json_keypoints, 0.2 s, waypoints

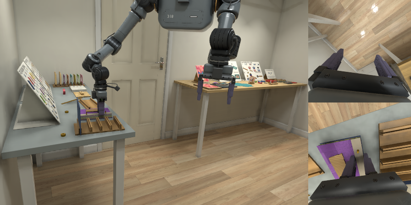R 402 -342 37, 0 0 -100, 75 67 0, 27. L 565 234 227, 0 0 -100, 0 100 0, 94. Base. Camera 1318 238 397, -92 -28 -27, -31 95 6
{"right": {"points": [402.2, -342.0, 157.0, 384.9, -357.7, 37.0, 419.7, -326.6, 37.0]}, "left": {"points": [565.2, 234.2, 347.0, 565.2, 291.1, 227.0, 565.2, 177.1, 227.0]}, "base": [0.0, 0.0, 0.000]}

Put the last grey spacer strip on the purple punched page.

{"right": {"points": [402.3, -342.2, 157.1, 380.7, -361.5, 37.1, 423.9, -322.9, 37.1]}, "left": {"points": [565.0, 234.1, 346.9, 565.0, 291.1, 226.9, 565.0, 177.1, 226.9]}, "base": [0.0, 0.1, 0.000]}
